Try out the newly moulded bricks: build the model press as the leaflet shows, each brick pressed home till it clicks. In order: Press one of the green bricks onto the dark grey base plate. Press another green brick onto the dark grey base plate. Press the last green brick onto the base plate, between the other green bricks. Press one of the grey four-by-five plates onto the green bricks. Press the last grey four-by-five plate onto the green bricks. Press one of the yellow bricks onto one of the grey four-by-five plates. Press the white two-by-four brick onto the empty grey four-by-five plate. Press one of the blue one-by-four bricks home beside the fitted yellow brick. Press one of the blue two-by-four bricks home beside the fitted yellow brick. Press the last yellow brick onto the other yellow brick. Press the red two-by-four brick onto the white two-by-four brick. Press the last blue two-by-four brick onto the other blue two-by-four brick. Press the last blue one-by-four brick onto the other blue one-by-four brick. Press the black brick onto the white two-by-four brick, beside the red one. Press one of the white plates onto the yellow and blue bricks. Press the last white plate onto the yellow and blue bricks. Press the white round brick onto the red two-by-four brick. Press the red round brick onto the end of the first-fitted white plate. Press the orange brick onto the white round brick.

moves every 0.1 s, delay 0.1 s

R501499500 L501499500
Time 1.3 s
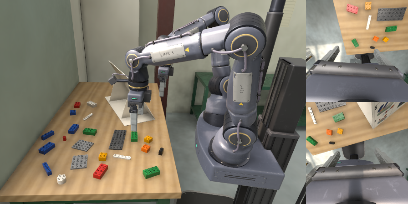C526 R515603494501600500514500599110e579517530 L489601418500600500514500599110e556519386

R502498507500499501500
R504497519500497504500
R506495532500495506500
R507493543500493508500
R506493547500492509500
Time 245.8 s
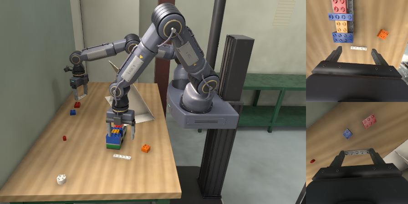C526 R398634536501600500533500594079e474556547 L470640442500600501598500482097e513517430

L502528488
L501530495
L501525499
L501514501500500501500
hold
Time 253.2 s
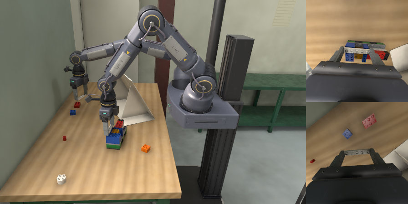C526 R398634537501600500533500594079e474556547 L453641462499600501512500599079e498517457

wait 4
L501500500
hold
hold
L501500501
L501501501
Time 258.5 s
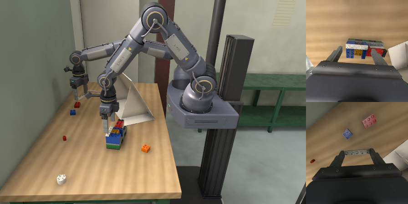C526 R398634537501600500533500594079e474556547 L453636462500600500512500599091e501515457

L488499483500498500494
L481499472500497500500
L477499465500496500488
L476500461500495500500
L477502462499496500494
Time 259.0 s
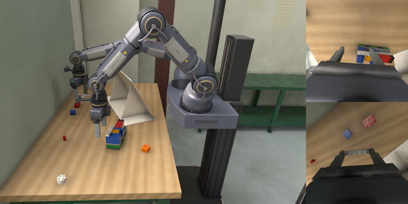C526 R398634537501600500533500594079e474556547 L445636449500600501507499600079e498518451

L478504462499496500500
L478505462500495500495
L479506463500495500500
L479506463500496501494
L479509463499496501500
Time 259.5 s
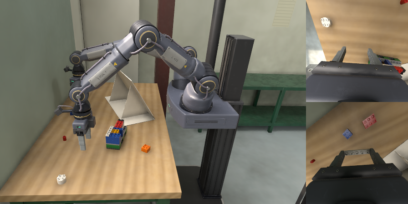C526 R398634536501600500533500594079e474556547 L432639427501600501498499600062e492531441

L479512463499496501494
L479514464500496500500
L479513464500496500494
L480515466499496501500
L482515471499497501500
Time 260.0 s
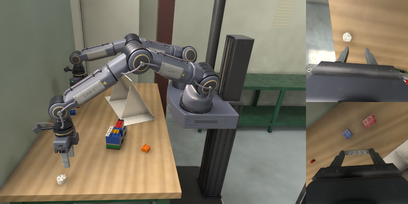C526 R398634536501600500533500594079e474556547 L421647407501600500491500600050e486551434

L488513478500498501500
L493510485500498501500
L497504493
hold
hold
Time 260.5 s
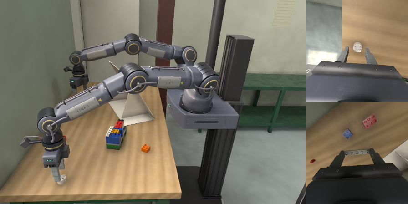C526 R398634536501600500533500594079e474556547 L417651400500600500488500599050e484564431

L501499501
hold
L501500501
L501505501
L502511502500499500500
L502515502
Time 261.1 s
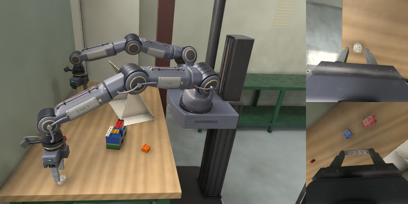C526 R398634536501600500533500594079e474556547 L417652400500600500488500599050e484565431

L502513503500499500500
L502509503500499500500
L503506503
hold
L502500501
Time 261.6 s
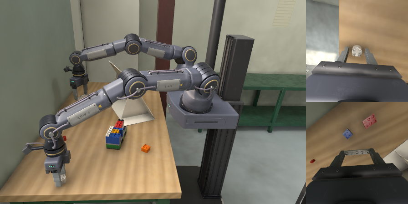C526 R398634536501600500533500594079e474556547 L418659401500600500486500599050e483569431

hold
L501499501499500500460
L501499501499500500460
L501499501500500500460
L502498501
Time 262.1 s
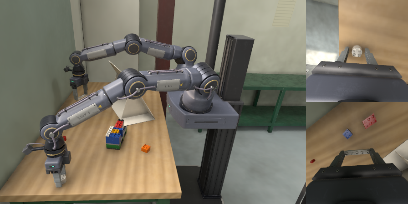C526 R398634536501600500533500594079e474556547 L417659401500600500486500599045e483570431

L502498501500500500460
L502498502500500500469
hold
L501499501
hold
hold
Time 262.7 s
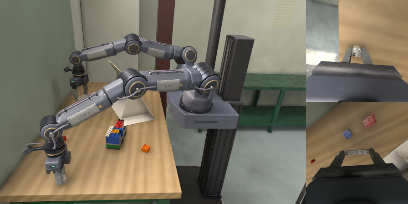C526 R398634536501600500533500594079e474556547 L417659401500600500486500599030e483570431

hold
hold
hold
L503498502
hold
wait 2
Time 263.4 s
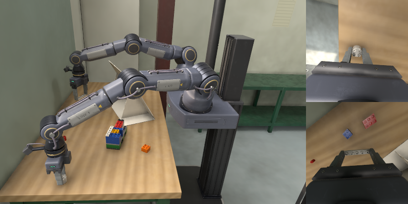C526 R398634536501600500533500594079e474556547 L418659401501600500486500599030e483569431

L502488502
L504476502
L510467503500501501500
L517464504500503500500
L525464505500504500500
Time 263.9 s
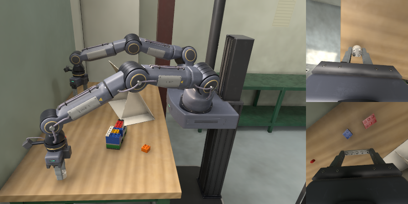C526 R398634536501600500533500594079e474556547 L420650402500600500487500599030e486554431

L531468505500504500500
L537474503500504500500
L539479501500504500500
L534485501
L527489501500502500500
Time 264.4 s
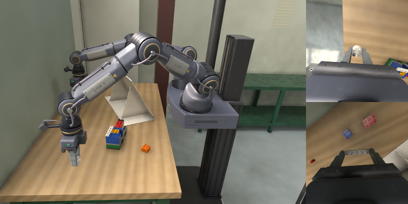C526 R398634536501600500533500594079e474556547 L437636403499600500494500600030e498532430

L515494502
hold
hold
hold
hold
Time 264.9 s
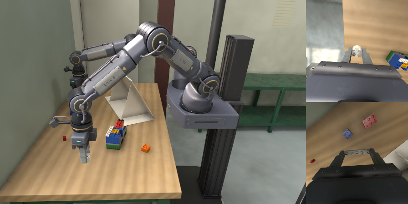C526 R398634536501600500533500594079e474556547 L442634403499600500496500600030e500529430

hold
L500499500
hold
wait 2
R505499493
R508499484500499500500
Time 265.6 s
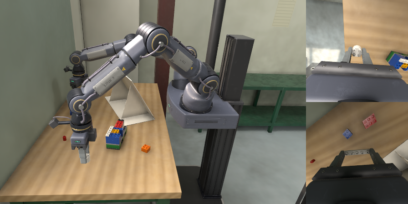C526 R399634536501600500533500594079e474556546 L442634403499600500496500600030e500529430

R511496474500498500500
R513494468500498500500
R514494466500498500500
R515496466500498500500
R516498466500497500500
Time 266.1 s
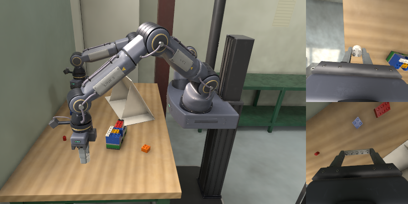C526 R404633521501600500530500595079e478553539 L442634403499600500496500600030e500529430

R517499467
R518499467499498500500
R519499468499498500500
R519498470499497500500
R520498471500497500500
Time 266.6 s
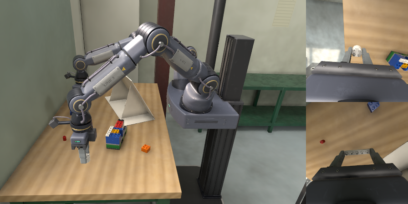C526 R413632504501600500526500597079e483550530 L442634403499600500496500600030e500529430

R521499471500498500500
R523500469500497500500
R524500470500497500500
R525499472500497500500
R526500473500497500500
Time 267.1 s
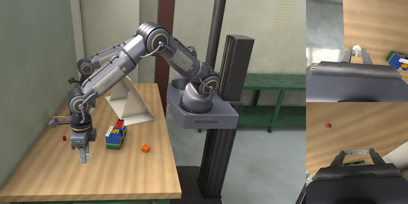C526 R425633488501600500521500598079e490547522 L442634403499600500496500600030e500529430

R526500473499497500500e516498483
R527501474499497500500
R529502476500497500500
R531502477500497500500
R531502479500497500500
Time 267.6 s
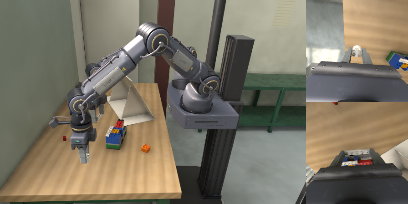C526 R439633474501600500515500599079e499544514 L442634403499600500496500600030e500529430

R533501481500497500500
R534501482500498500500
R538502481
R541504481
R535505486
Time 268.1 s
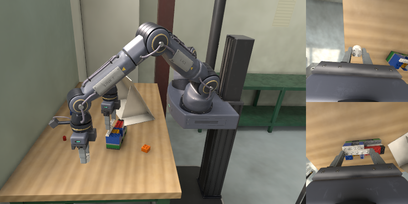C526 R459635463501600500512500599079e513539506 L442634403499600500496500600030e500529430

R526506491
R513508496
R505509499
R501506501
hold
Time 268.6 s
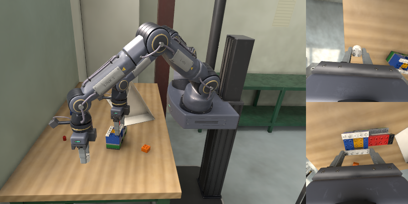C526 R466639460501600500512500599079e516539504 L442634403499600500496500600030e500529430

L501498501
hold
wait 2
R500502501500499500500
R500504500
R500504500
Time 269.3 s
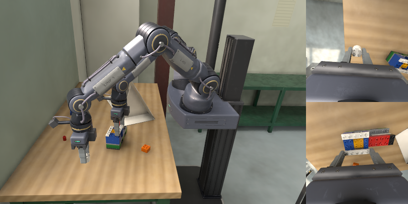C526 R465640460501600500511500599079e516540504 L442634403499600500496500600030e500529430

R500502500
R501501501
hold
hold
hold
hold
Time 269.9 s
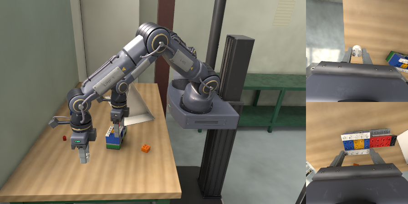C526 R465641460501600500511500599079e516541504 L442634403499600500496500600030e500529430

R501500501
hold
R501501501
hold
R501501501
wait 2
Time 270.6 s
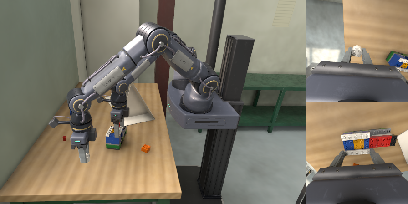C526 R465642460501600500511500599079e516541504 L442634403499600500496500600030e500529430

R501500501
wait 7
R501501501
R501504501
R501506501
R501507501
R501507501
R501508501
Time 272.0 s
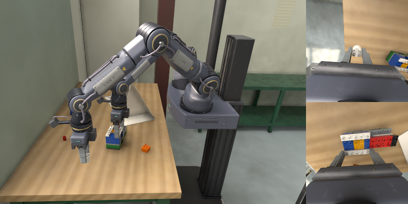C526 R465643460501600500511500599079e515542504 L442634403499600500496500600030e500529430

hold
R501509501
hold
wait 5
R501499501
R501499501500500500514
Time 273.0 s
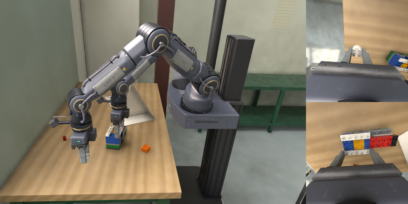C526 R465643460501600500511500599079e515542503 L442634403499600500496500600030e500530430

R501499501500500500512
hold
hold
R501498501
R501494501
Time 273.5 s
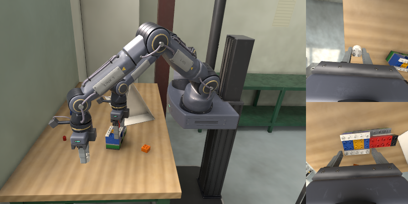C526 R465642460501600500511500599091e515542504 L442634403499600500496500600030e500529430

R501489501
R501483501
R501480502
R501486502
hold
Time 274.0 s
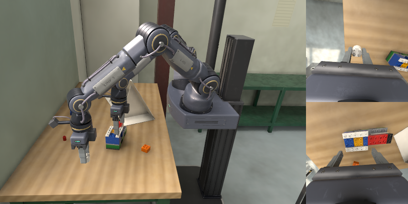C526 R465636460501600500511500599091e516538505 L442634403499600500496500600030e500529430

R500499501
hold
R499499502
R490497504
R479494508
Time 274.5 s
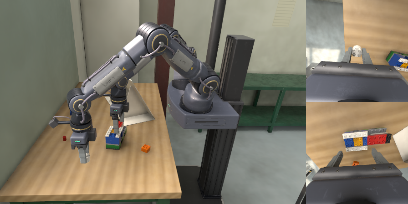C526 R465635460501600500511500599091e516538505 L442634403499600500496500600030e500529430

R469493514
R463494518499501500500
R461496522499502500500
R461497526500503501500
R462497530500503501500
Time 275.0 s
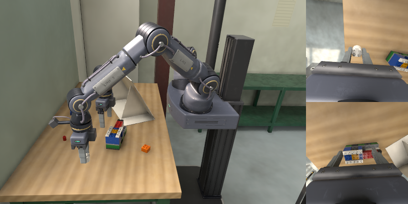C526 R444632469501600500514500599091e503542511 L442634403499600500496500600030e500529430

R464496533500504500500
R465497537500504500500
R468498539500504500500
R470498541500504501500
R470498543500504501500
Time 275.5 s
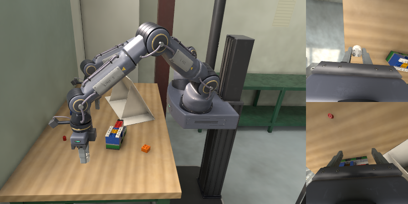C526 R428631485501600500520500598091e494545519 L442634403499600500496500600030e500529430

R472498542500504500500
R473498542500504500500
R476498542500504500500
R479498543500503500500e487506519 L501499501
R482498545500503501500e488504520
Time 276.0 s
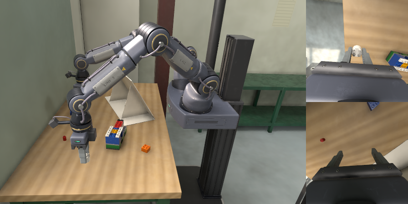C526 R413631507501600500527500596091e484548531 L442634403499600500496500600030e500529430

R484499546500504501500e489503522
R487500542500504500500e489505521
R488499539500503500500e490505519
R491500532500502500500
R494499524
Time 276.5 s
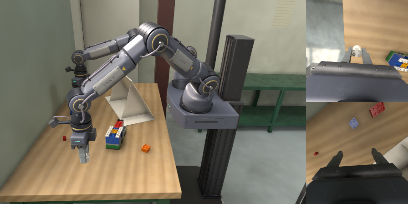C526 R404631528501600500532500595091e479548541 L442634403499600500496500600030e500529430

R498498514
hold
R501500501
hold
hold
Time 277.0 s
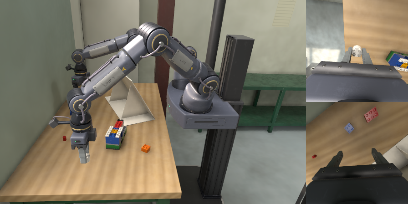C526 R403631532501600500533500595091e477549544 L442634403499600500496500600030e500529430

L503499510
L506499520500501500500
L509498531500502499500
L512497537500502499500
L513497540500502500500
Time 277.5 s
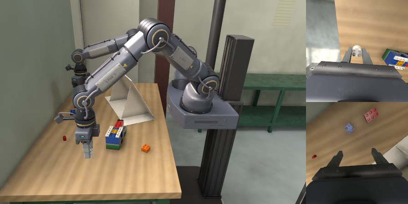C526 R403631533501600500533500594091e477549544 L444634412500600500497500600030e501526433

L513497541500502500500
L513498544500502500500
L513499544500502499500
L513499544501502499500
L512497542501502500500
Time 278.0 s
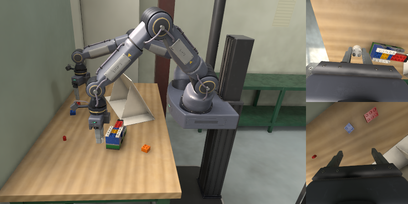C526 R403631533501600500533500594091e477549544 L450633436500600500501500600030e503517444

L511496541500502500500
L511497542500502500500
L512499544500502500500
L512501546500502500500
L514502550500502499500
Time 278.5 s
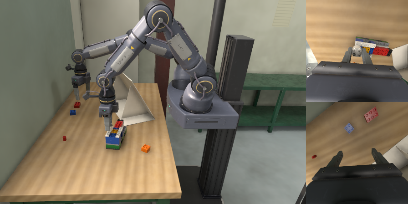C526 R403631533501600500533500594091e477549544 L455633456500600500504500600030e504513452

L515502551501502499500
L514502548501502500500
L512503544500502500500
L509504532500502500500
L505504519500502500500
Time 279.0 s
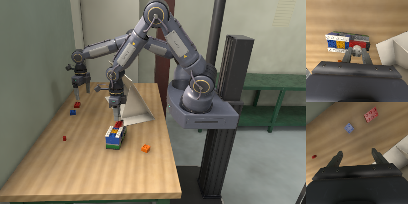C526 R403631533501600500533500594091e477549544 L461635481501600500508500600030e503511468

L502508508
L501511502
L501508500
hold
hold
